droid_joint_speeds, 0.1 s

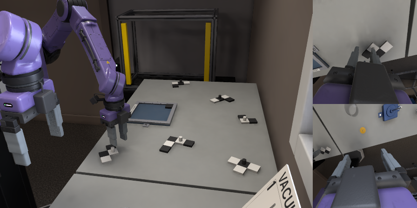R joints 138 53 54 81 73 123 159, 526 -369 1117, 0 0 -100, 0 -100 0, 94. L joints 134 -13 28 87 0 -56 30, 500 5 895, 0 0 -100, -41 -91 0, 36. Torso joints 713. Base. Camera 909 -754 1423, -30 85 -43, 95 31 -4

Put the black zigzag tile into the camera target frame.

[0.00, -0.01, 0.00, -0.02, 0.00, 0.01, -0.02, 0.00, -0.17, 0.01, 0.04, -0.05, -0.21, 0.08, 0.12, 0.62, -0.004, 0.000, 0.000, 0.00]
